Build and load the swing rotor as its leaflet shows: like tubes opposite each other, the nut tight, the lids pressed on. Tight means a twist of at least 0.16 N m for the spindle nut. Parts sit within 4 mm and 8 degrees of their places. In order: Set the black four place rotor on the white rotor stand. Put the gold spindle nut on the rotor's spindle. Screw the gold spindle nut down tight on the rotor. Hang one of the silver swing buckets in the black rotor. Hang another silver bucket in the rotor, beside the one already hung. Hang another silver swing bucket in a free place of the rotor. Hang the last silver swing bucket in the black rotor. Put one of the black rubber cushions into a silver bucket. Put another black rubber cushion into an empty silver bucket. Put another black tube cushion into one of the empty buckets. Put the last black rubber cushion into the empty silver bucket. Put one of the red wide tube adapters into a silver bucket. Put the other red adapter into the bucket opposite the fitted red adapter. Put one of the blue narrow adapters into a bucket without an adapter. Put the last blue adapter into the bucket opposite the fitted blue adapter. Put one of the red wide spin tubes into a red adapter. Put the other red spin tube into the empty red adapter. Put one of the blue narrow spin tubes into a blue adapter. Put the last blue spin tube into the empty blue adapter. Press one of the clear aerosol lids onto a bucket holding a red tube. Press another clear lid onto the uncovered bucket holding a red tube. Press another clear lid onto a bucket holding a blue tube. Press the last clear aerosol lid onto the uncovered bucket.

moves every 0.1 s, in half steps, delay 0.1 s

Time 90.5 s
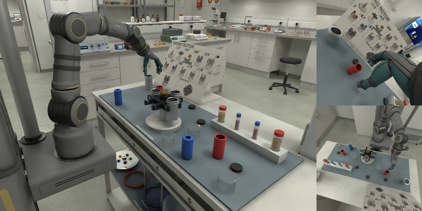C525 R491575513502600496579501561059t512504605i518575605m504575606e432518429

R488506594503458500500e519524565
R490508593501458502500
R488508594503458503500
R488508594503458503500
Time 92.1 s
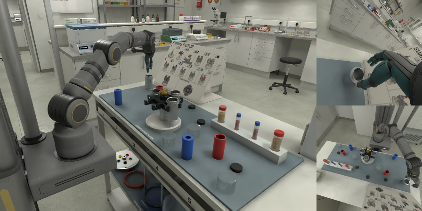C525 R484583557501600499512501599059t512504605i518575605m504575606e450542458

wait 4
R500498497
hold
hold
hold
R501516502
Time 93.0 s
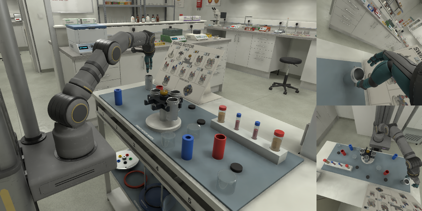C525 R484583556501600499512501599059t512504605i518575605m504575606e450542458

R503532503
R503542503498500501500
R501540502
R500532500
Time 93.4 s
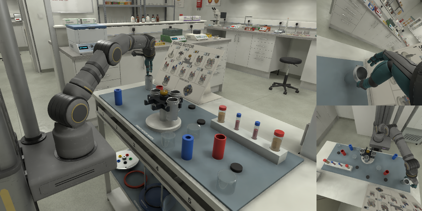C525 R484590557500600498512501599059t512504605i518575605m504575606e451544459

R502520499t500502500i500498500m500497500
R500512497t500508500i500492500m500492500
Rt500511500i500488500m500488500
Rt500511500i500488500m500488500
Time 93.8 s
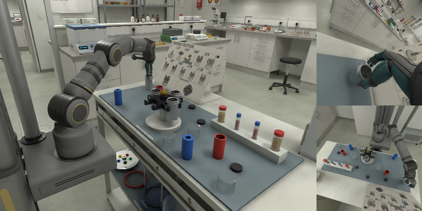C525 R484593557501600499512501599047t512509605i518569605m504568606e451544459

R502500499t500497500i500489500m500497500
Rt501507500i500498500m500499499
Rt501508499i499500499
Rt501511499i499499499m500498499
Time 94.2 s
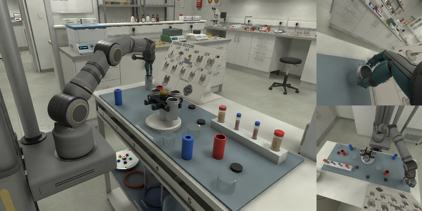C525 R484593557501600499512501599043t513509605i518565606m504565606e451544459

hold
R502500499t500507499
R502498499i500496500
R502496499t499507499i500495499m500496499
R502492499
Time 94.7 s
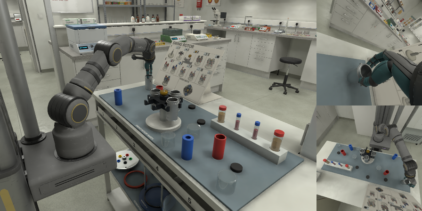C525 R484593557501600499512501599040t513512604i518565605m504565605e451544459

R503478497t499507500i500495500m500495500
R502456493t500508500
R502430480t501510499i500494500m500495499
R504412463t501512498i500493499m500494498
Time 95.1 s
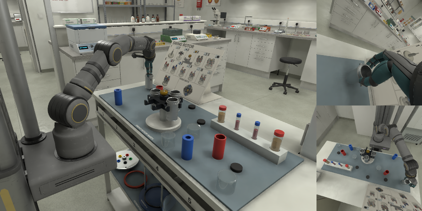C525 R484588557501600499512501599038t512513605i518564605m504564606e450542458

R507412435t501513498i500492499m500493498
R507422410t501514497i500492498
R508440388t501515497i500491498m500492498
R509452380t501516497
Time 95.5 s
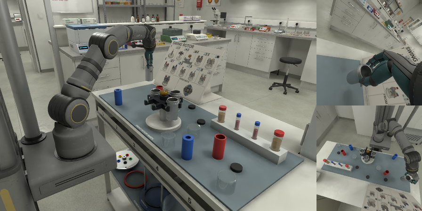C525 R485573544501600499512501599037t512513604i518563605m503564606e447530445

R511464376t501518497i499490498
R509468374
R511470373498498501500t501520496i499489498m500491498
R511472373
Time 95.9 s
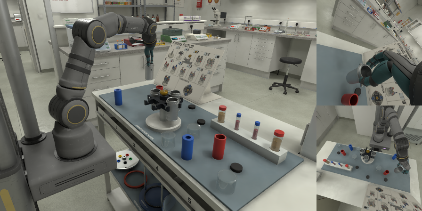C525 R487566521501600499512501599037t512513604i518562605m503564606e440520429

R512472375t502522495i499488497m501490497
R512472375
R512472375t502523495i499487497
R512472375
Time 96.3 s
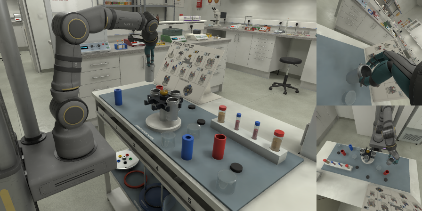C525 R489561498501600499511501599037t512514604i518562605m503563606e430516417

R512472375
R512472375
R511472373
R509474374
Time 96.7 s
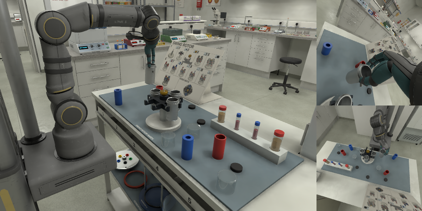C525 R490556475501600499511501599037t512514604i517562605m503563606e421516410

R512482375
R512494378498498501500
R513514395
R509532418
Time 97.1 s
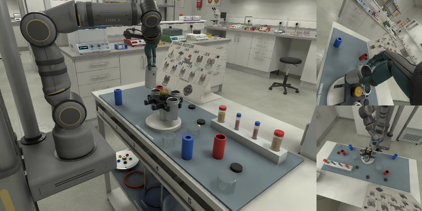C525 R492553452501600499510501599037t512514604i517562605m503564606e417517407

R507546448
R504546473
R504530492
hold
